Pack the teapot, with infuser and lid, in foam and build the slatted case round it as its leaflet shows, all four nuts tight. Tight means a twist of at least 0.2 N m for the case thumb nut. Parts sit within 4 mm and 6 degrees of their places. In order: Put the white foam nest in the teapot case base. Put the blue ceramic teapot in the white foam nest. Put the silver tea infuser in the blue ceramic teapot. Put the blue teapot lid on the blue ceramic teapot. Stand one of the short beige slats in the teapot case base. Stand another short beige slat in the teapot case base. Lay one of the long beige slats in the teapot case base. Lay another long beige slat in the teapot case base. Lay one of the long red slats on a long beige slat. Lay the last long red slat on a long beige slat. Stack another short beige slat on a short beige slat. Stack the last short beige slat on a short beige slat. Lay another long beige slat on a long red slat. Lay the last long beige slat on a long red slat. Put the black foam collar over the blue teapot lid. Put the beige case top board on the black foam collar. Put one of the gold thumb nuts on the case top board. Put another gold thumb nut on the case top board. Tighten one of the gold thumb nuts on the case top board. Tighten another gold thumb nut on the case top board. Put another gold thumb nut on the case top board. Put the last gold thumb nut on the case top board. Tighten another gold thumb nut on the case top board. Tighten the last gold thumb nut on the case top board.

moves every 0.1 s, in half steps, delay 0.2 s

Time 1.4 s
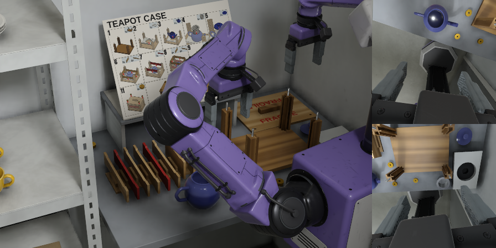C533 R591702640500600500584500554094e649637581 L532704571500600500585500553094e500652494

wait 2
L496504505503498505500
L491508515507496512500
L482514528514492519500
L476518541520490528500
L469522557528488534500
L469522571537490540500
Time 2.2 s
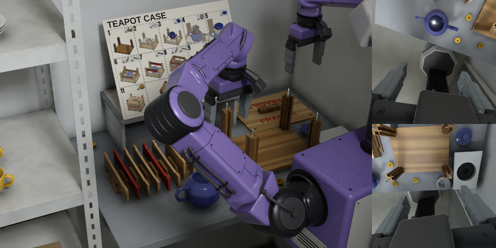C533 R591702640500600500584500554094e649637581 L531705574494600504583503555094e501651494

L470516585549492545500
L480510597559496546500
L494502607567504543500
L520496615573514537500e533482531
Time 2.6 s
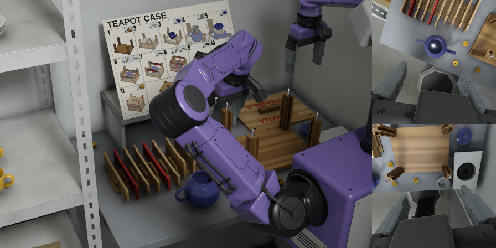C533 R591702640500600500584500554094e649637581 L526709585472594522579509561094e504649498

L551492616576526531500e537480533
L586492611577540521500e542478533
L616494599573554507500e539480528
L626492584566564492500e528484515
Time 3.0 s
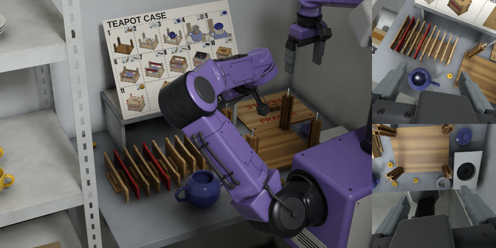C533 R591702640500600500584500554094e649637581 L528708602458572556581502558094e509646504

L616486564555568475500e513490499
L599486542540568466500e499494484
L587496514522568460500e490498473
L576516486502568461500e486500471
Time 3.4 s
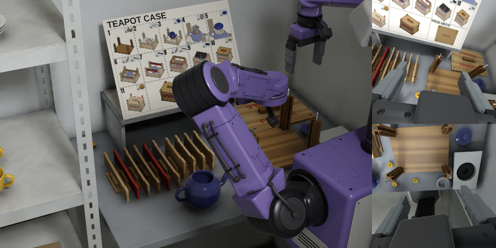C533 R591702640500600500584500554094e649637581 L546707615482547586594484528094e513644505

L564542455482566467500e485500469
L547566428464560476500e485500469
L525590404447552483500e487500468
L497604386436542493500e488502470
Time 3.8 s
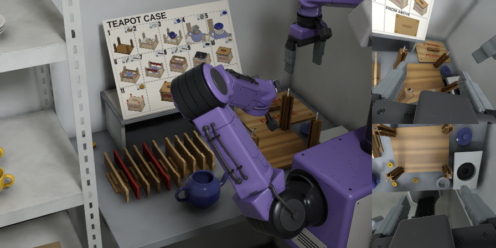C533 R591702640500600500584500554094e649636581 L558709614522545587593464494094e511644501

L468614374427530503500e491502470
L440616366423520513500e492500472
L418610365422510523500e494500475
L402598366425500531500e495500477
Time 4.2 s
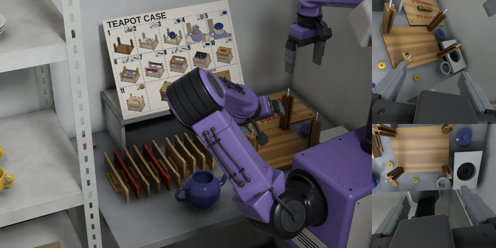C533 R591702640500600500584500554094e649637581 L558724597542567561589457487094e509644496

L389584371429494537500e494500480
L383568380436488540500e496500482
L384554393446486541500e498498485
L391538408454486540500e499498487
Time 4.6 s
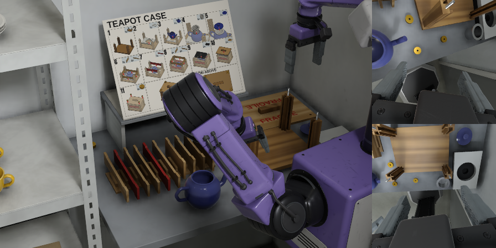C533 R591702640500600500584500554094e649637581 L544739577531590530595468500094e508645492

L402526422462486538500e499498491
L418518436471488532500e500500493
L435510453476490526500e501500494
L457506468485492517500e502500499
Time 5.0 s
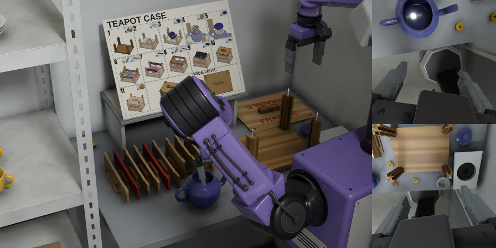C533 R591702640500600500584500554094e649636581 L527746563510599508599489513094e507645490

L475502483490496511500e503500501
hold
hold
hold
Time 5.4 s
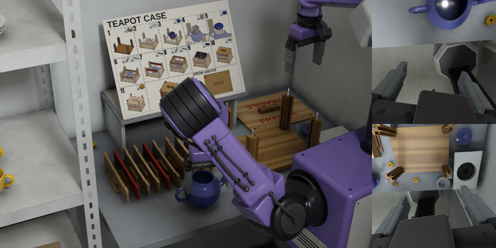C533 R591702640500600500584500554094e649637581 L520747558501600500598499517094e508645489

hold
B500500505
B500500515
B500500529
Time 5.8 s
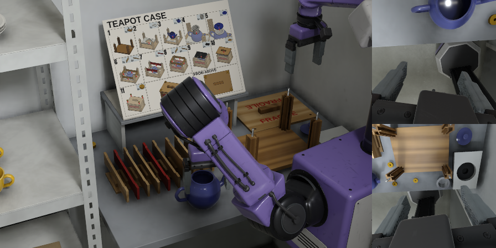C533 R591702640500600500584500554094e649637581 L520747558500600500598500518094e508645489

R496500498 L498500497 B500500542
B500500554
B500500564
L499500498500498500500 B500500572
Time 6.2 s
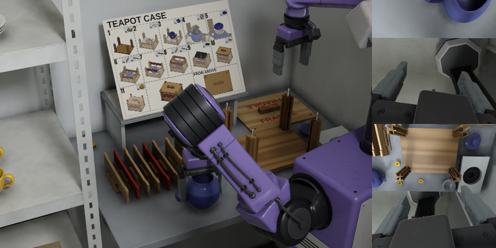C533 R576702637500600500578500562094e640637584 L515747547500600500596500528094e510645478

R499498498 L499500498 B500500578
B500500581
B500500583
R499500498 B500500582
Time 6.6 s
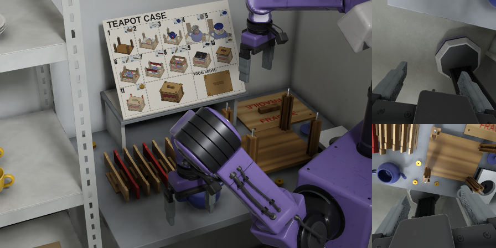C533 R548702626500600500563500578094e622637588 L507747525500600500588500548094e517645457

B500500579
B500500572
B500500565
B500500555
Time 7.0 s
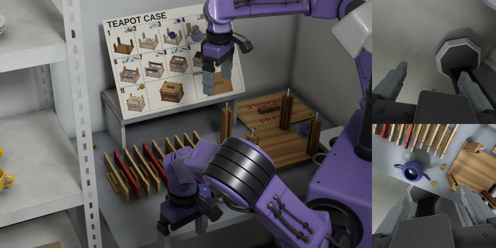C533 R523702608500600500544500590094e603637588 L504747501500600500575500566094e530645437

B500500544
R502500503 L501500502 B500500531
B500500518
R503500505 L500500504 B504500507
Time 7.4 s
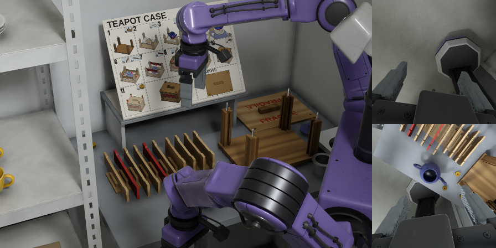C533 R510702595500600500532500595094e592637586 L506747487500600500565500576094e539645426

L500498504500502500500 B515500501
B531500499
B543500499
B547500499
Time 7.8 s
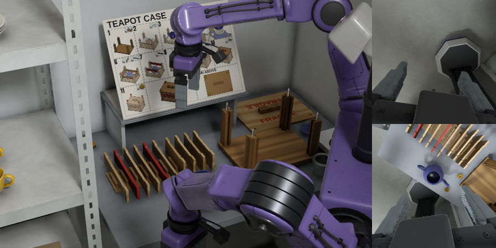C533 R505701596499600500531500595094e586637587 L502746488499600500565500576094e534645427

B541500500
B527500500
B511500498
L514494496 B501500492
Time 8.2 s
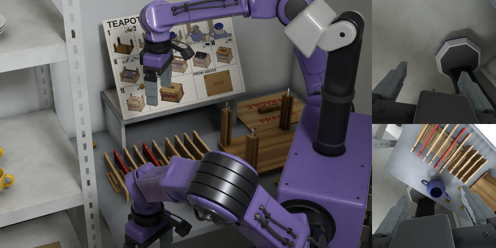C533 R486703602501600499531500595094e570637593 L484748494501600500565500576094e519645432

B499500482
R503498501 B499500470
R494504506 B500500460
L494502506 B500500450
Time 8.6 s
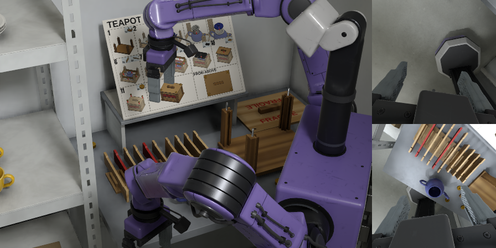C533 R493701605500600500535500594094e574637593 L485746497500600500568500573094e516645436

R505500504 B500500442
L506498501 B500500434
B500500428
L501500502 B500500422
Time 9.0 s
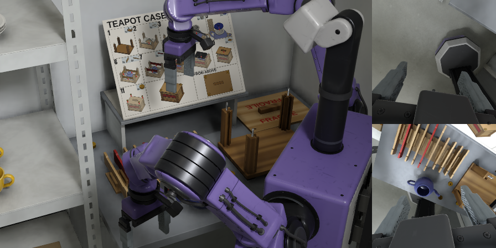C533 R509702620500600500549500587094e587637595 L484747515500600500579500561094e505645449

B500500418
R501500502 B500500415
B500500413
B500500413
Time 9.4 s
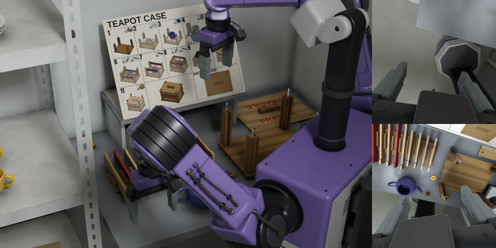C533 R536702637500600500568500574094e607637594 L488747539500600500591500542094e494645470

B500500414
B500500417
B500500421
B500500426
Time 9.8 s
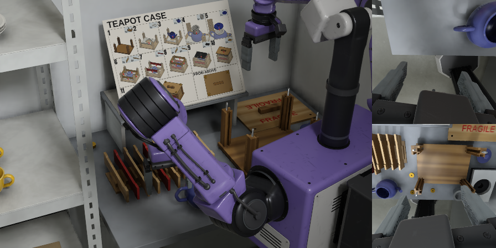C533 R564702646500600500582500558094e622637590 L497747561500600500598500522094e488645489

B500500432
B500500440
R497500499 B500500449
B500500458
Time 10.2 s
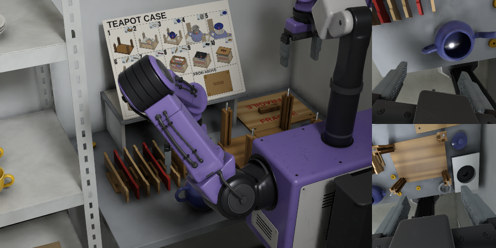C533 R595702648500600500592500538094e642637580 L511747581500600500600500500094e486645515

B500500468
L497500499 B500500478
R497498499 B500500489
L496500498
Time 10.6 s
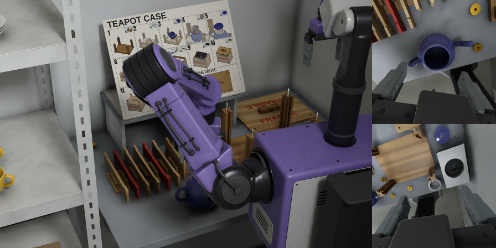C533 R609702648500600500596500529094e648637575 L518747588500600500600500490094e487645526

hold
R497500499
hold
hold
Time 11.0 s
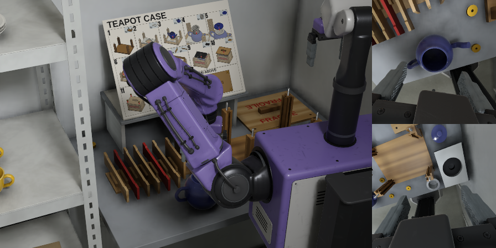C533 R609702647500600500596500528094e648637575 L518747588500600500599500489094e487645526

R513528499500510500460
R527558497500520500460
R542592495500532500460
R550614497500538500485
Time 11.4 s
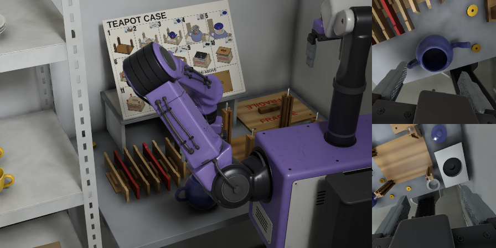C533 R610705647500600500597500525065e649637575 L518747588500600500599500489094e487645526

R556626498500542500500
R558630499500544500500
R556632498500544500500
R554632497502542499500
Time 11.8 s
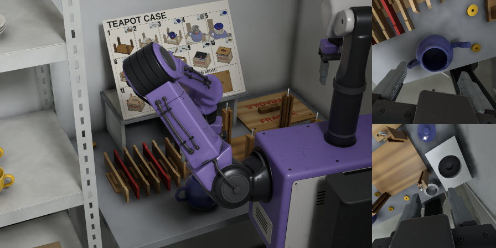C533 R618723647500600499600500504050e649638576 L518747588500600500599500489094e487645526

R549634495502540499500
R547636492502536499500e494528546
R542638492501534502500
R538636493501530502500
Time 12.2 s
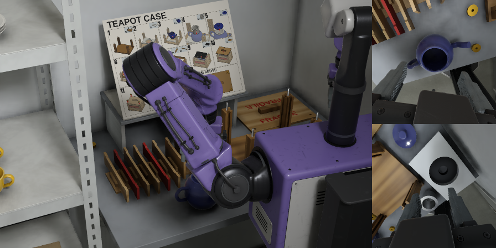C533 R625741646500600500599500484050e648640580 L518747588500600500599500489094e487645526

R533620496500524500500
R525598499502518499500
R516562499
hold
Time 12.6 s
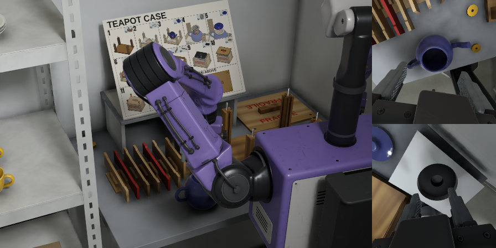C533 R631764645500600499595500468050e646647591 L518747588500600500599500489094e487645526

hold
hold
R500502500
hold
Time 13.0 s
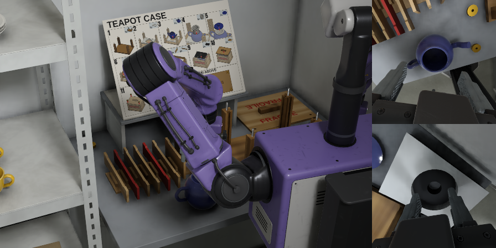C533 R632767645500600500594500466050e646649593 L518747588500600500599500489094e487645526

R500504500500502500500
R499524498500504500500
R498546497500506500500
R498556497498506501500
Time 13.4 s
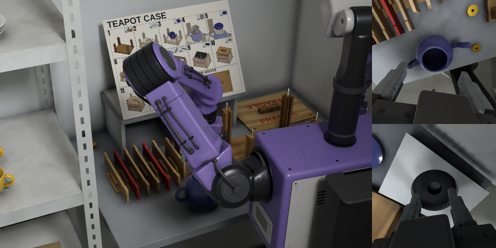C533 R632768645500600500594500465050e646649593 L518747588500600500599500489094e487645526

R499552498
R500534500
R500520500500500500539
R502508499502498499500
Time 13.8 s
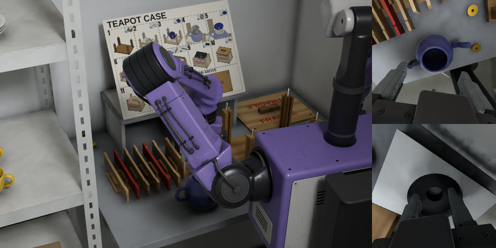C533 R632776645500600499593500463050e644654598 L518747588500600500599500489094e487645526

R500502500502494499500
R500502500
R500502500
hold
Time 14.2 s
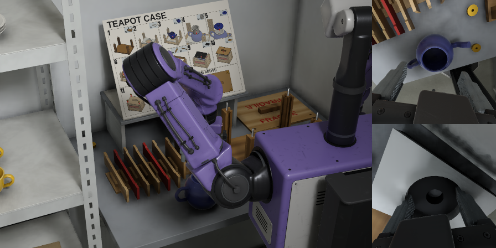C533 R632777645500600500593500464077e644654598 L518747588500600500599500489094e487645526

hold
R499468498
R499432498
R496388500500498500500
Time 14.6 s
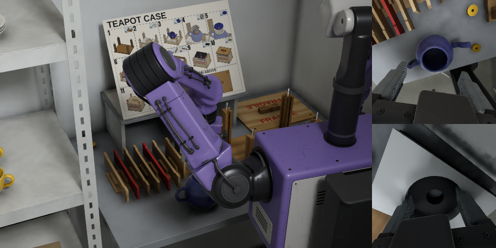C533 R632777645500600499594500465077e644654598 L518747588500600500599500489094e487645526

R494364499500494500500
R492350498500492500500
R488348500500490500500e525444423
R478354502500482500500
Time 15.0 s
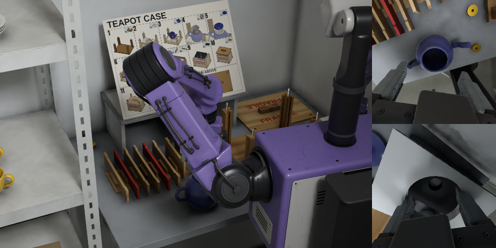C533 R631758645500600500594500467077e646645588 L518747588500600500599500489094e487645526

R466366502498472501500
R452396502497462499500
R439424500497454499500
R433456502499450498500
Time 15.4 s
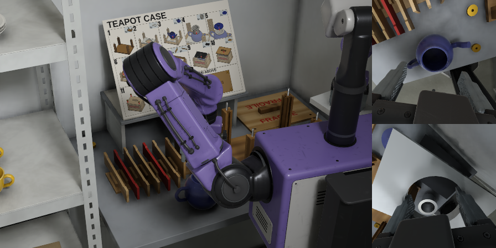C533 R627737645499600500598501479077e649638578 L518747588500600500599500489094e487645526

R428474502500448500500
R430488501500446500500
R430494501500446500500
R432498500500446500500
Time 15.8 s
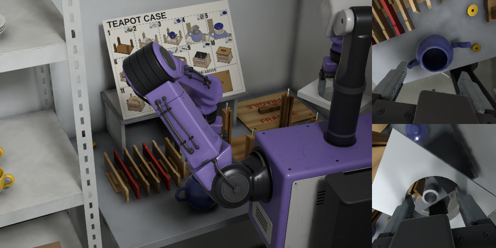C533 R616731646500600500600500506077e648639578 L518747588500600500599500489094e487645526

R429500500500448500500
R429500500500448500500
R427500501501446502500
R430500501501446502500
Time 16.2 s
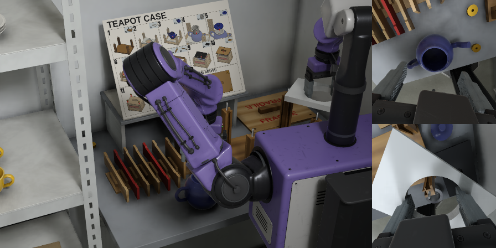C533 R606731646500600500594500534077e645641582 L518747588500600500599500489094e487645526

R429500500499446503500
R432500500500448500500
R430498501500448500500
R430498501500448500500
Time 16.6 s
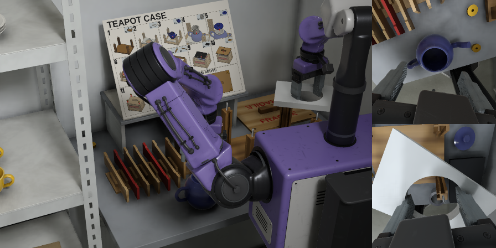C533 R595731646500600500580500559077e642643586 L518747588500600500599500489094e487645526

R430500501500448500500
R428508502500446500500
R429522504501448502500e470536535
R431550503501450502500
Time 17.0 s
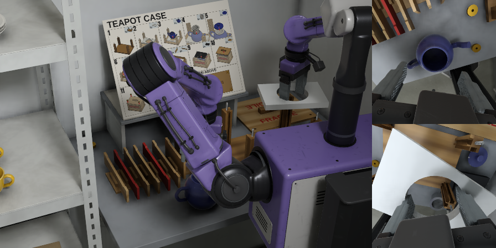C533 R585731647500600500563500577077e639646589 L518747588500600500599500489094e487645526

R437580501501454502500
R456610501500466500500
R473632503
R489644502
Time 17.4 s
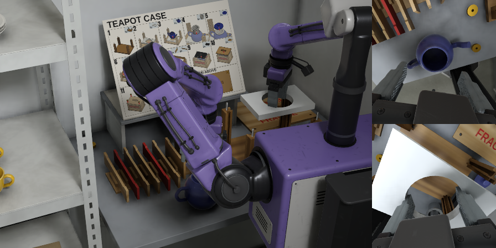C533 R574741647500600500539500592077e632654596 L518747588500600500599500489094e487645526

R498648501501498502500
R502634499
R502610499
R501572497
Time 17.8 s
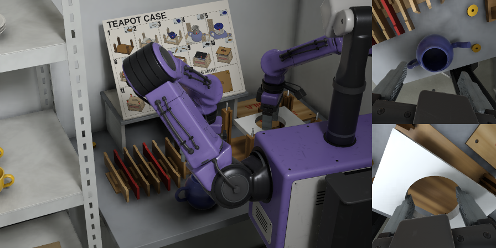C533 R572763648500600499535500594077e626664602 L518747588500600500599500489094e487645526

hold
hold
hold
hold
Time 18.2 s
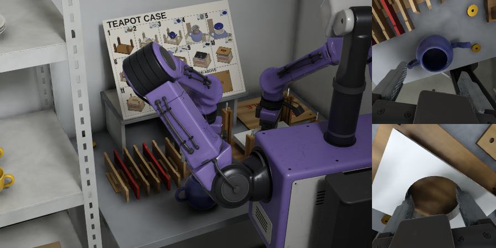C533 R572772647500600500535500594077e624668603 L518747588500600500599500489094e487645526

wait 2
R498516501500502500500
R498532501500504500500
R498538501e493526511
R500534500
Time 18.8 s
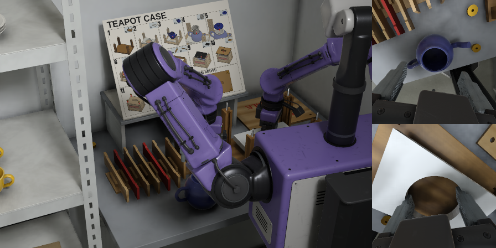C533 R572773647500600500536500593077e624669604 L518747588500600500599500489094e487645526

hold
hold
hold
hold
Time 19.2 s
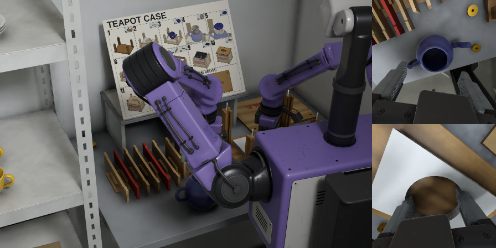C533 R572778648500600500537500593077e623672605 L518747588500600500599500489094e487645526

R500504500
hold
R500504500500502500490
R500504500501502502490
R500502500501500502482
hold
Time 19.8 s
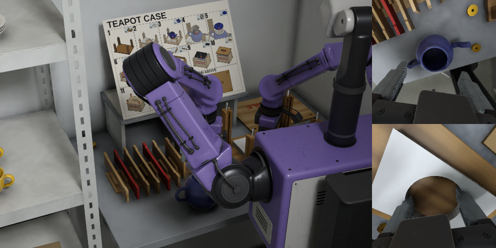C533 R572778647500600500537500593073e623672605 L518747588500600500599500489094e487645526

R501502502500500500500 L501500502500500500460
R501480502 L501514502500510500460
R503450501 L503534498500524500460
R510414505500506500500 L503552498500532500466
